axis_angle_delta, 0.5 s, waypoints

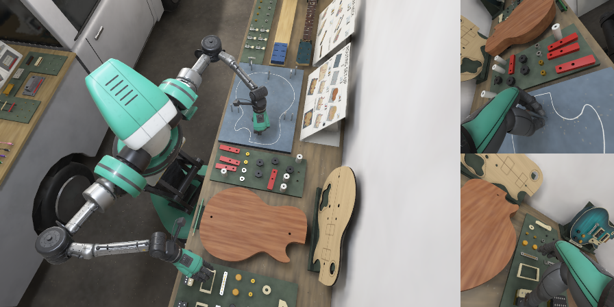R 455 -322 148, 0 0 -100, 100 0 0, 96, tips 15 -12 123, 21 106 124, 4 106 125, -13 107 122, -28 104 102. L 361 349 51, -17 23 -96, -57 77 28, 1, tips 16 -38 125, 24 -54 125, 7 -54 126, -10 -41 60, -21 -40 54. Base. Camera 689 -305 1303, -27 34 -90, 87 49 -8

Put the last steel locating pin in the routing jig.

right position: 0.0 0.0 0.0
left position: 0.5 0.0 -0.8; rotation: 0.78 0.62 0.05 1.7; gripper: 0.0; thumb: 0.0 -0.5 -0.1; index: -0.1 0.3 -0.1; middle: 0.0 0.5 -0.2; ring: 0.0 0.0 0.0; little: 0.1 0.0 0.0
base: 0.0 0.0 0.0
